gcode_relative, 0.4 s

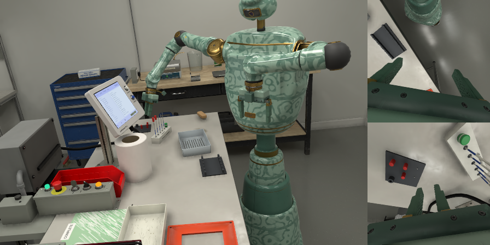R 224 -661 121, 34 -5 -94, 16 99 1, 25. L 321 134 273, 0 0 -100, 0 100 0, 110. Base. Camera 1387 790 769, -66 -66 -37, -67 73 -11

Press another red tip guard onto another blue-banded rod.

T1 G91 G1 X-20.7 Y-48.8 Z-53.2 A0.5 B-0.1 C0.3 S24.9
